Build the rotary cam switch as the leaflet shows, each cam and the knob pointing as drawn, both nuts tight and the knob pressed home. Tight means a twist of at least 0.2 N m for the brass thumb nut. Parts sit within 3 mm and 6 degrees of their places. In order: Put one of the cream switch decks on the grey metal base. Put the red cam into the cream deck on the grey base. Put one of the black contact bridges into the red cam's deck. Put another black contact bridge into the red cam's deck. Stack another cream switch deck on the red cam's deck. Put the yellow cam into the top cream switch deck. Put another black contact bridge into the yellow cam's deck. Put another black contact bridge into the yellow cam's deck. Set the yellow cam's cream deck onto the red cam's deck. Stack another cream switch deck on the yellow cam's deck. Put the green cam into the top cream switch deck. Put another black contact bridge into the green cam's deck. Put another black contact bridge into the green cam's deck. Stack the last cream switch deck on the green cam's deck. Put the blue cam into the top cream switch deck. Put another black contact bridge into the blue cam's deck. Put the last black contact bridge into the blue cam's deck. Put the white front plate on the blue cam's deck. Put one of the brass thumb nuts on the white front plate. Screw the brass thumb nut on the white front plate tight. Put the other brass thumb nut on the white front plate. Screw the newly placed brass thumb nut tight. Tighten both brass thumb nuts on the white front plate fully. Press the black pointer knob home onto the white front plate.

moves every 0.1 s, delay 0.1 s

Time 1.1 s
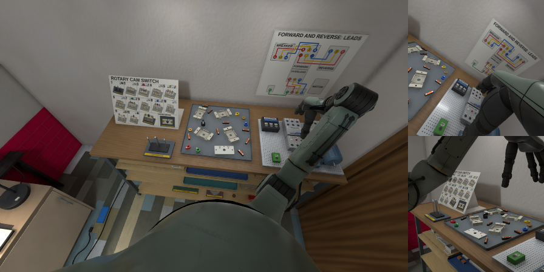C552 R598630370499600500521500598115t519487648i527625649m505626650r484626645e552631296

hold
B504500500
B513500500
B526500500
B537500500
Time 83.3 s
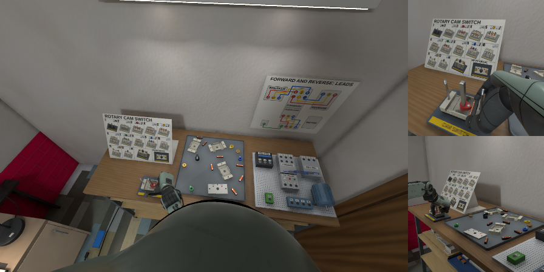C552 R429728341446584506512500599025t519525649i520586650m508552589r487548580e503664235

Rt501507498i501494498m500500496r500500496
Rt501508498
Rt501510498i501493499m500500496r500500496
Rm500500496r500500497
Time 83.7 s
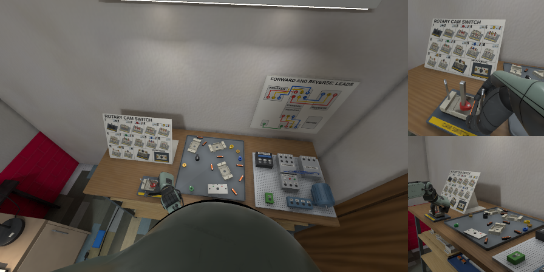C552 R429728341446584506512500599024t520526648i520585649m508552586r487548576e503664235

Rt500509499m500500496r500500497
Rm500500496r500501497
Rm500500496r500501497
hold
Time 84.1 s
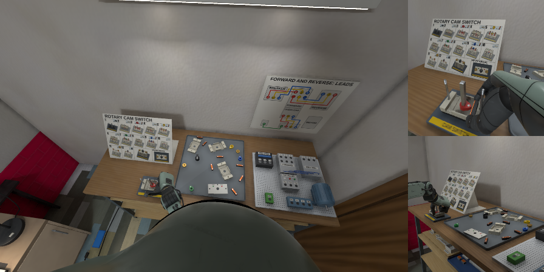C552 R429728341446584506512500599024t520526649i520585649m508553581r487549572e503664235

Rm500500497r500501497
hold
Rm500501498r500501498
Rm500501498r500501498
hold
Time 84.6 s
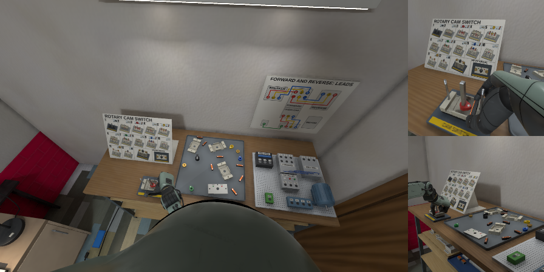C552 R429728341446584506512500599024t520526649i520585649m508553577r486551568e503664235

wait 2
R500499500
R500498500
R500497501
R500497500
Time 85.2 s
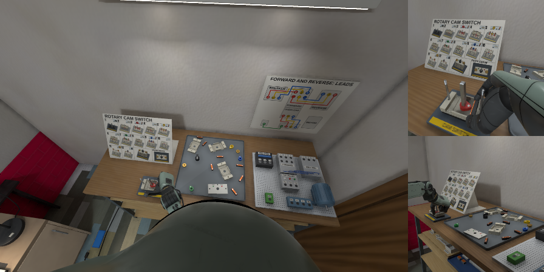C552 R429728341446584506512500599024t519526649i520585649m508554576r486551567e503664234

R500497500
R500497500t501509499i501492499r500501500
R500496500
R500495500
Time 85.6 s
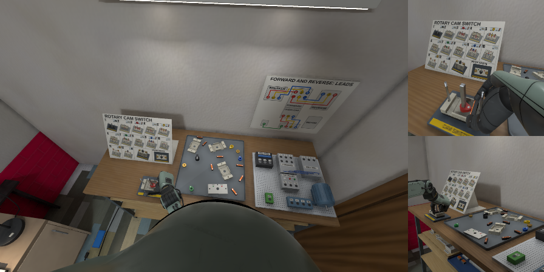C552 R429726341446584506512500599023t519527649i520586650m508554576r486552567e503664234

R500494500
R500495500
R500495499
hold
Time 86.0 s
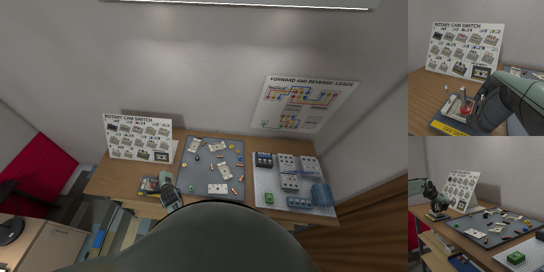C552 R429724341446584506512500599023t519527649i520586650m508554576r486552567e504664234

R500499500
hold
hold
R500495500
R500489500
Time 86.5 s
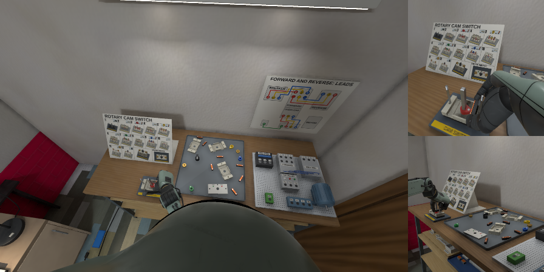C552 R429723341446584506512500599023t519527649i520586650m508554576r486552567e504664234

R500484500
R500479500
R500477500
R500477500
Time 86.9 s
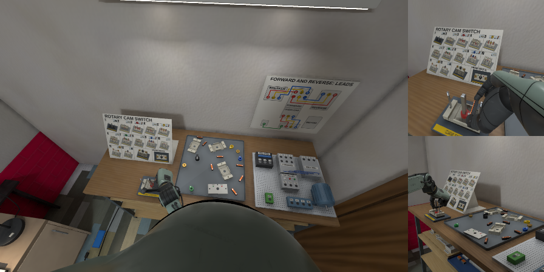C552 R429717341446584507512500599023t519527649i520586650m508554576r486552567e504663233

R500476500
R500476500
R502479501
R506482503
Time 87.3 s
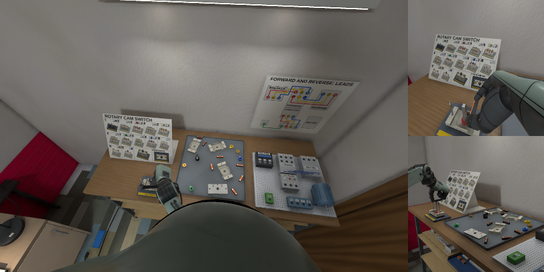C552 R429706341446584507512500599023t519527649i520586650m508554576r486552567e504663233

R514489507
R520495511
R524498512
R524499512
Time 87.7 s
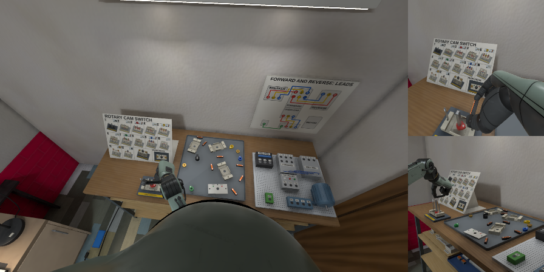C552 R435701344446584506511500599023t519527649i520586650m508554576r486552567e503663233

R524502511500502500500
R525505510500504500500
R529510509500506500500
R532514509500508500500
